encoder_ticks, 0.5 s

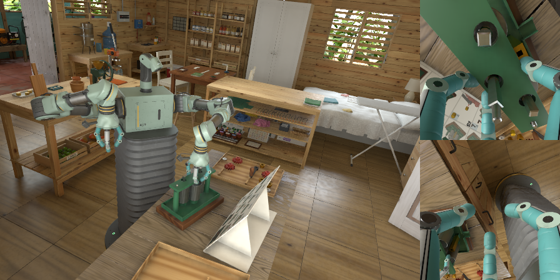R joints 115 54 -83 110 -121 142 23, 409 -285 328, 0 0 -100, -96 29 0, 46, tips 0 -31 147, 27 16 147, -27 15 146. L joints 106 16 -108 76 -99 96 -136, 565 66 173, -3 -2 -100, -95 -30 3, 48, tips 0 51 146, 12 -17 143, -19 -15 143. Torso joints 427. Base. Camera 1519 -487 910, -76 48 -43, 49 87 10
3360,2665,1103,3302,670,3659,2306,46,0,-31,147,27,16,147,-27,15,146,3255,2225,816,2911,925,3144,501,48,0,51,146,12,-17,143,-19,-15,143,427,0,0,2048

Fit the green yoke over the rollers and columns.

3360,2664,1103,3302,670,3659,2306,46,0,-31,147,27,16,147,-27,16,146,3259,2227,815,2909,928,3150,492,33,0,7,132,13,14,134,-19,10,136,427,0,0,2048
